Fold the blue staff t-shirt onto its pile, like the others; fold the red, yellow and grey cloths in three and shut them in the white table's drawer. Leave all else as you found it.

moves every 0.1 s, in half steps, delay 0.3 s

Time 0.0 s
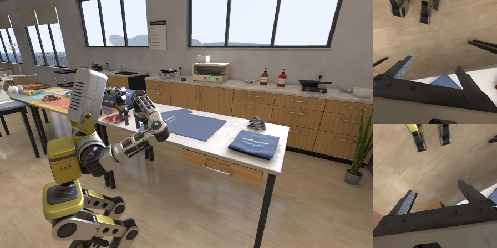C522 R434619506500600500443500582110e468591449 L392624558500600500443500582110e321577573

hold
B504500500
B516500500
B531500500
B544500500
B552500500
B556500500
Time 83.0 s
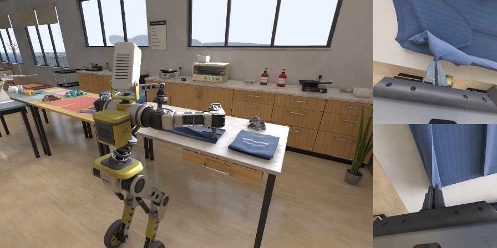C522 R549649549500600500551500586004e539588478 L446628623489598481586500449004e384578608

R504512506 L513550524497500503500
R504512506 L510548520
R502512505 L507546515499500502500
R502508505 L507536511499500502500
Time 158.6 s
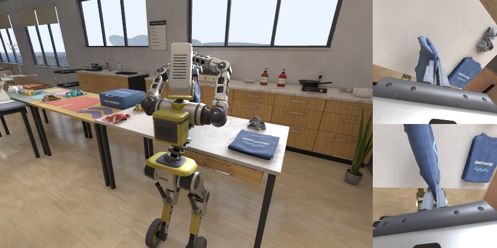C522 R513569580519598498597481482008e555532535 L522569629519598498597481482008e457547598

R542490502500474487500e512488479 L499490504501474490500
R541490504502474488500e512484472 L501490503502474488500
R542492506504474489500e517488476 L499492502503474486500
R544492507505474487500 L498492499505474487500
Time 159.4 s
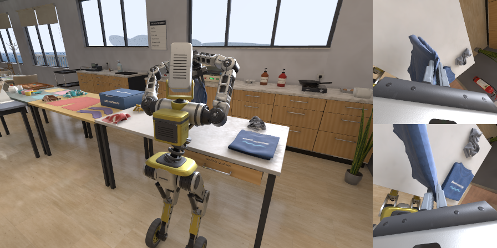C522 R532565580535593510591464520008e562526524 L521565630535593510591464520008e444546598

R540494512505474487500 L496494494503474486500
R538494513504474489500 L496496494505474487500
R535496515504474489500 L496496494504474489500
R533498516505476487500 L494496494504474489500
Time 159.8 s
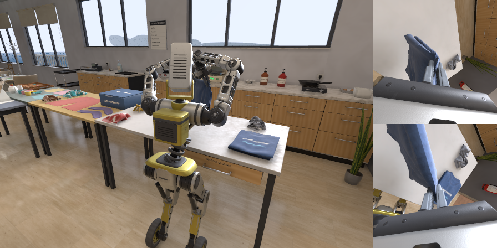C522 R541564583540589520582455535008e568527521 L521563629540590519582456535008e438545598

R531498515506476489500 L494496494506474489500
R530498517507474492500 L494498494507476492500
R528498518509474493500 L495500490509476493500
R526500518509474493500 L494500487509474493500
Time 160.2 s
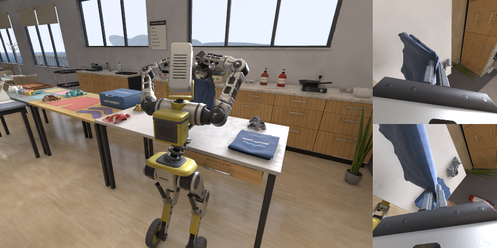C522 R548563585543585531570447548008e574528518 L519562627543585531570447549008e431544596

R526500518509474493500 L492498487509474493500
R525500519509474493500 L493500485509474493500
R523500519509474493500 L495500483509474493500
R521502518509474493500 L496500482509474493500
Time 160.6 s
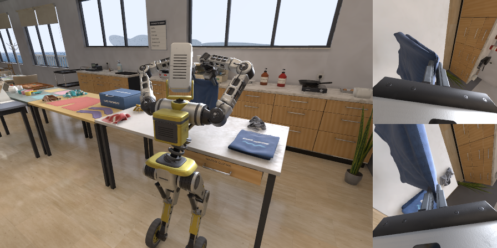C522 R554562589541580544556440557008e581531515 L518562625541580544556440557008e428542593

R519502519509476493500 L494502481508476494500
R517502519506478494500 L493502483506478494500
R512502515506484496500 L494502487506482496500
R507502511506488496500 L496502492503488497500e503486486
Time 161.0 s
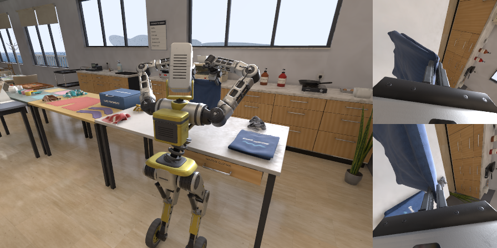C522 R559563593535574557541433562008e588535511 L516562621536574557541433562008e427538590

R504500506 L499502496503494499500
L501500498
hold
hold
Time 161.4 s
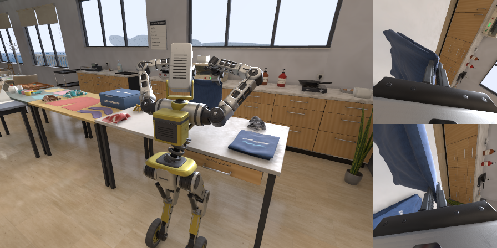C522 R561563595531571563531429564008e593538510 L515562618531571563531430564008e427535587

hold
B493500500
B480500500
B465500500
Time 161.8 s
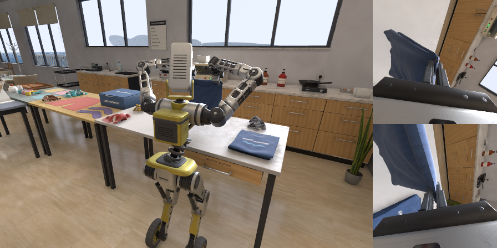C522 R561563596531571563531429564008e593538509 L515562618531571564531429563008e427535586

B453500500
B447500500
B448500500
B455500500
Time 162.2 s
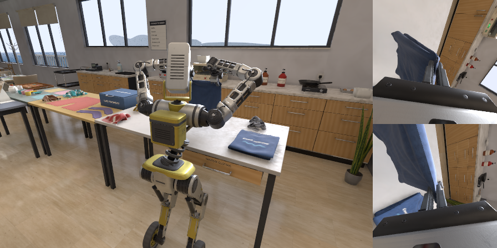C522 R557563586531571563531430564008e589538502 L511563609531571563532430564008e424535579

B467500500
B483500500
B496500499
B502500494
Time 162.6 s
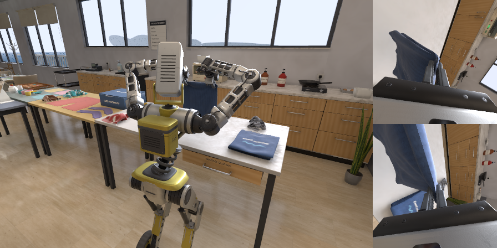C522 R547562566531571564531429563008e580538482 L501562588531571564532429563008e414535559

B502500488
B500500481
B499500475
R501500498 B499500469
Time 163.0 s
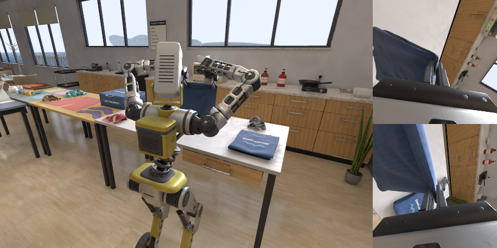C522 R547563564532571563532429563008e578538477 L501563587532571563532429563008e412535555

L502500501 B500500463
B500500457
B500500452
B500500447
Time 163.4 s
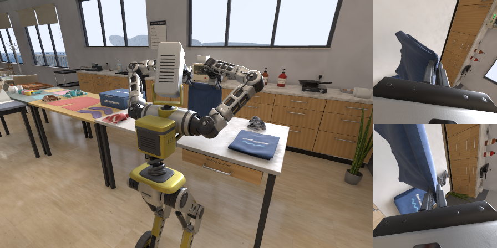C522 R555563557537571560537429560008e578538469 L511563583537571560538429560008e419535560

B500500442
R503500499 L501500498 B500500438
B500500434
B500500430
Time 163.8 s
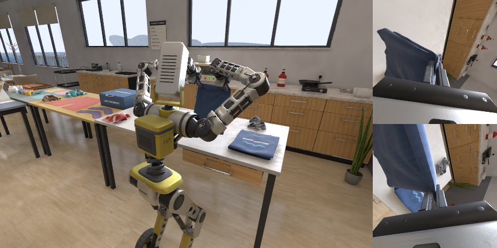C522 R567563543546571554546429554008e577539454 L528563576546571554546429554008e433535566

B500500426
B500500424
B500500422
B500500420
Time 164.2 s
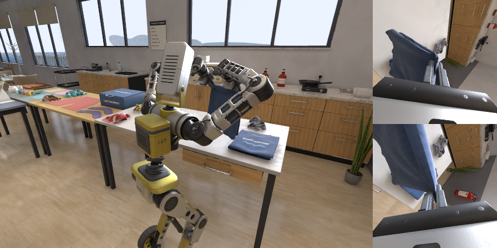C522 R581563521556571543556429543008e571539432 L549563561556571543557429543008e453534572

B500500419
B500500418
B500500417
B500500418
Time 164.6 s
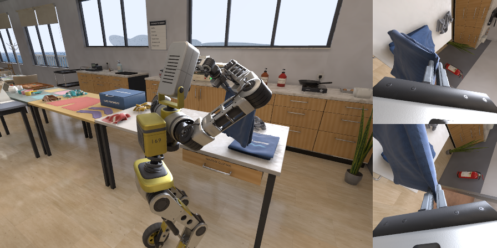C522 R590563493565571528565429528008e559539409 L569563540565571528565429528008e478534574

B500500419
R498498499 B500500420
B500500421
B500500423
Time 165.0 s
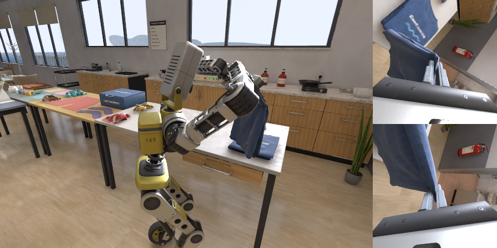C522 R591563462570571511570429511008e540539389 L584563512570571511570429510008e504534568

R500500500 B500500426
B500500429
B500500433
B500500437
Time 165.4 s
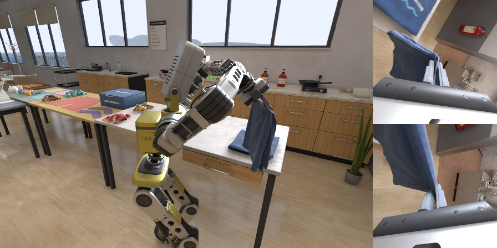C522 R585563433570571493570429493008e518539375 L590563484570571494570429493008e527534557

B500500441
B500500446
B500500451
B500500456
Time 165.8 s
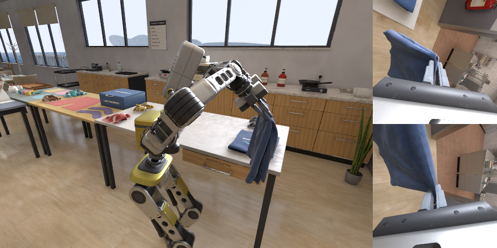C522 R575563410568571479568429479008e497539367 L591563460568571479567429479008e544534544

B500500461
R501500503 B500500467
L501500503 B500500474
B500500480
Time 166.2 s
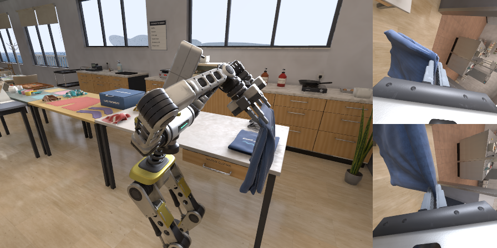C522 R565563396564571469564429469008e481539364 L588563442564571470564429469008e555534531

B500500486
B500500492
L499498502 B502500498
B508500501
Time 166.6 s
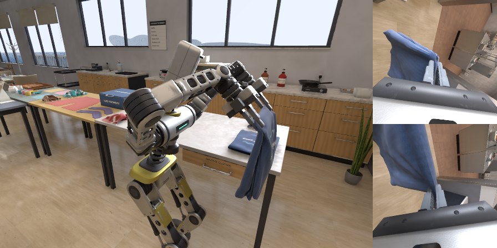C522 R559563389561571464561429465008e472539364 L585563434561571465561429464008e560535524

R502500501 B518500501
B528500500
B537500500
L503502499 B544500500
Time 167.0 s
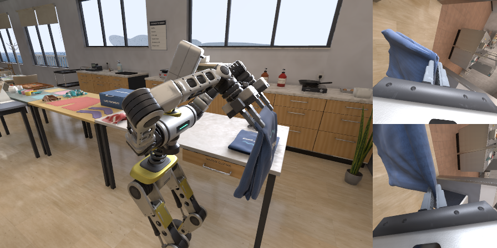C522 R561563388561571464561429464008e472539363 L587562432561571464561429464008e562535523

B551500500
B557500500
B562500501
B565500501
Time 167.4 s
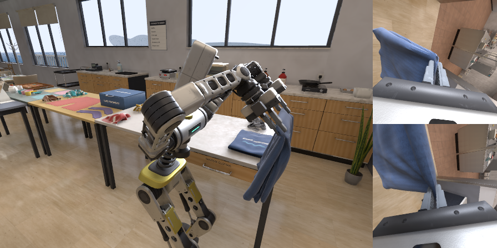C522 R576563379561571464561429464008e485538355 L602562423561571464561429464008e575535515

B566500501
B566500501
B565500501
B563500500
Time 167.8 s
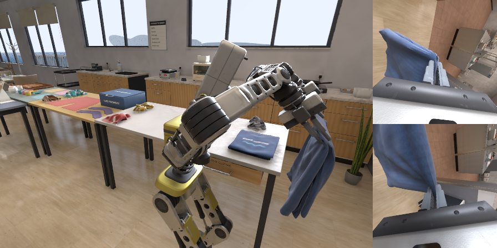C522 R600563364561571464561429464008e509538342 L626563409561571464561429464008e598535501

B559500500
B553500501
B546500501
B538500500
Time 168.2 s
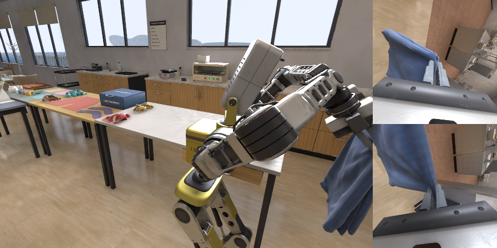C522 R626563350561571464561429464008e534539327 L651563394561571465561429464008e623535486

B530500500
B521500500
B512500500
B504500501
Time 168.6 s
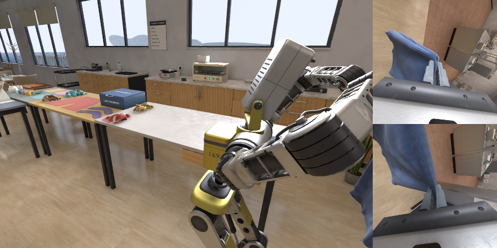C522 R643563340561571464561429464008e553539316 L668563384561571465561430464008e642535476

B500500506
B499500512
B500500519
B500500525
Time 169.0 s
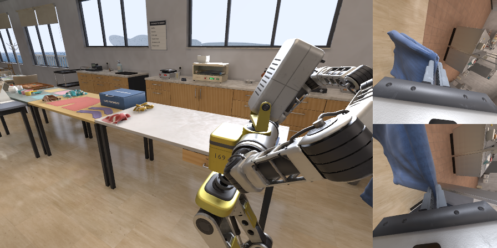C522 R647563338561571465561429465008e558539313 L672563383561571465561429464008e647535473

B500500531
B500500538
R501498503 L501500503 B501500544
L501500503 B501500549
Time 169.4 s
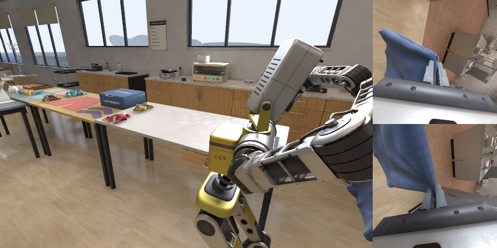C522 R651563344563571469563429469008e564538313 L674563390563571469563429468008e644535478

B500500554
B500500559
B500500563
B500500567
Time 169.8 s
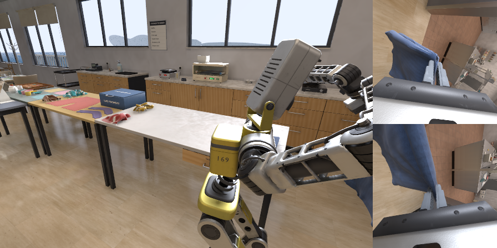C522 R662563358567571478567429478008e578538315 L677563407567571478567429478008e635535489

B500500571
R500500500500498500500 L499498502 B500500574
B500500577
L499500502500498500500 B500500579
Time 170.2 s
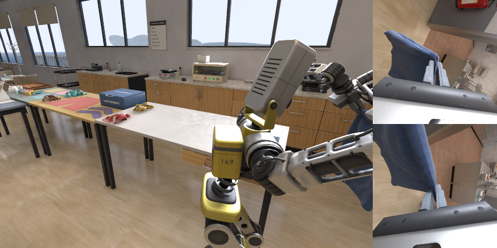C522 R672563380570571492570429492008e598538321 L677563431570571492570429491008e620535502

B500500581
B500500582
B500500582
B500500582
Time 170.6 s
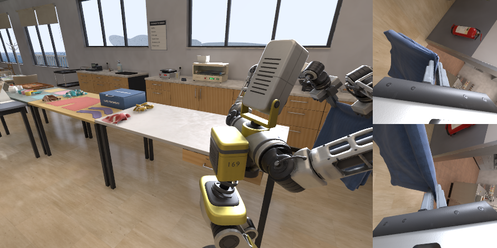C522 R678563409570571510570429509008e620539333 L671563460570571510570429509008e599535515

B500500582
B500500581
B500500579
B500500577
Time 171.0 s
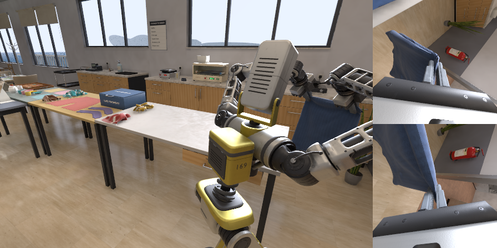C522 R676563440565571527566429527008e640539352 L657563487565571527566429527008e573535522

B500500574
B500500571
B500500567
B500500564
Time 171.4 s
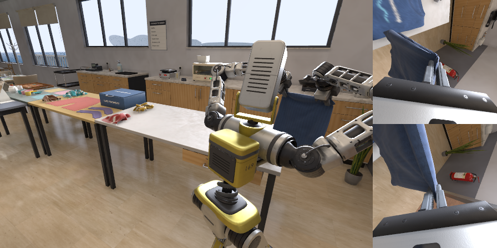C522 R668563468557571542557429542008e654539374 L637563509557571542557429542008e547535523

L501500498 B500500559
B500500554
B500500549
B500500544
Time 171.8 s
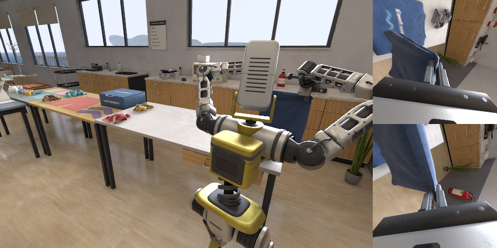C522 R656563489547571553547429553008e662539395 L617563524547571553547429553008e526535518

B500500538
R501500498 B500500532
L502498501 B500500525
B500500519
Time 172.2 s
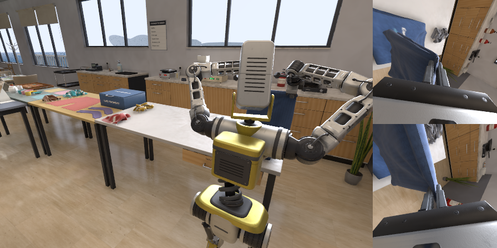C522 R644563503539571559539429559008e664539412 L601563531538571559539429559008e511535512

L501500498 B500500512
R501498498 L501500498 B500500506
hold
hold
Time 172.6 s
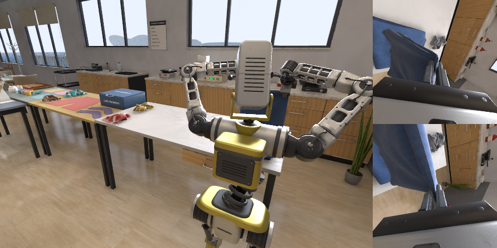C522 R638563509534571562534429562008e665539420 L593563534534571562535429562008e504535507

hold
hold
hold
hold
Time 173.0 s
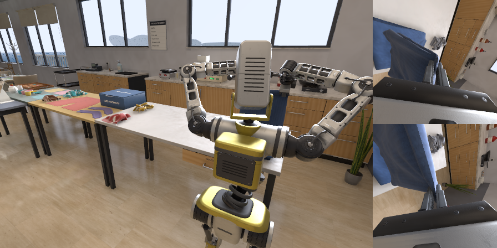C522 R638563509534571562534429562008e665539421 L593563534534571562535429562008e503535507

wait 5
R510500520503500499500 L509500522503500499500
R522500546503500497500 L522500546503500497500
R531500568505500498500 L533500569505500498500
R538500579508500496500 L539500582508500496500
R539500582508500494500 L538500584508500494500
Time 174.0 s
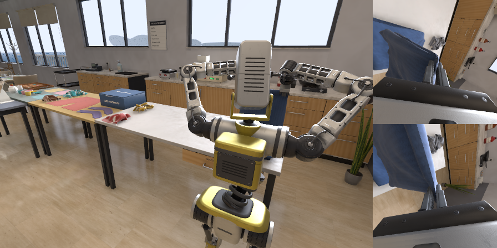C522 R639562512534570563534428561008e665539422 L594562537534570563534428561008e504535507

R537500581508500494500 L537500583508502494500
R535500576508500494500 L536500578508502494500e535514515
R535500574508500494500 L537500575508500494500
R535500570508500494500e480510540 L534500571508500494500
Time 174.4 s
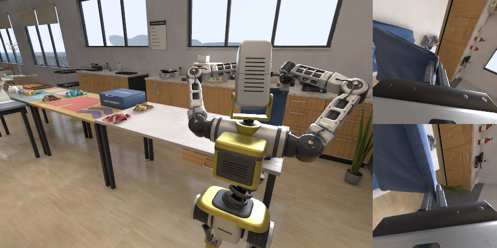C522 R647563529536566566532425558008e663542431 L603563555536566566532425557008e511538512

R532502566508500494500 L533502569508500494500
R529502563510502495500 L531502564508500494500
R530502559510502497500 L529502561508502494500
R527502556508500494500 L527502556508502494500
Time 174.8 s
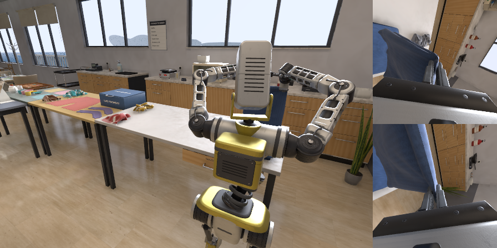C522 R655563545539561569530421553008e660545441 L611563571539561569530421553008e519542515

R524504553508500494500 L526502552510500495500
R524504547510500495500 L523502548510500495500
R523504542510500495500 L523504544508500494500
R520504539508500494500 L520506539508500494500
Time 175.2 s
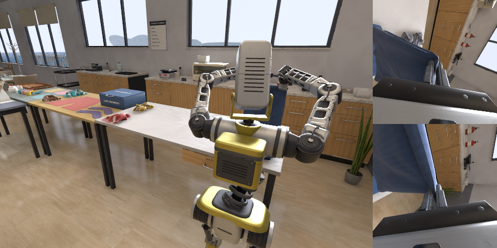C522 R661564558541556572527417549008e655549449 L617564584542556572528417548008e528547518

R519506536508502494500 L519506536508502494500
R517510531 L518510532506502496500
R516514527505500498500 L516514527505500498500
R515524524 L515526524
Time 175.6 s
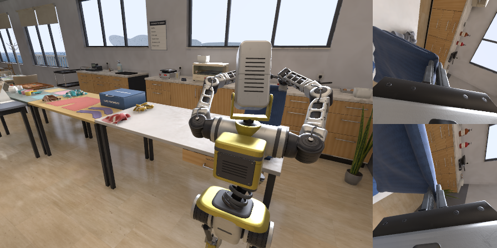C522 R666565568544550575525413543008e652554456 L622565594544550575525413543008e535552519

R515538524 L513536524
R513544524 L513546524
R510546520 L512548521
R507542515 L508542513
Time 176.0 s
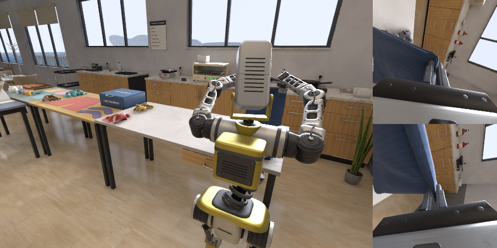C522 R670570574544547576524412541008e649558461 L626570600545547576524412541008e541557520

R506534508 L504532508
R501522498498500499500 L500522500498500499500
R495512490497500501500 L493512491497500501500
R485504476497500503500 L485506476497500503500e471476503
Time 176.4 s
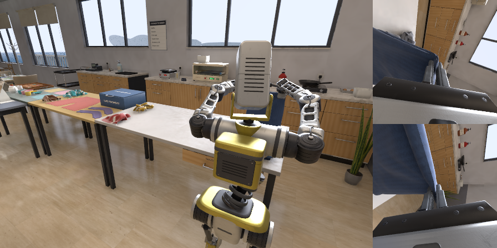C522 R672580578545547576524412541008e647564465 L628580604545547576524412541008e544563521

R479504463495500502500 L479502463495500502500
R476502453495500502500 L474502455495500502500
R472506452495500502500 L472506452495500502500
R474506455495500502500 L474506455495500502500
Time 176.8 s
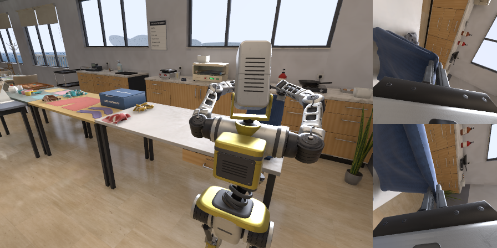C522 R670583574544550575525413543008e650564462 L626583600544549575525413542008e541562522

R477508458495500502500 L474508459495500502500
R478512460494500504500 L477512462494500504500
R479514463492500504500e512484479 L479516463492498504500
R479518463492500504500e509484480 L479518463492500504500
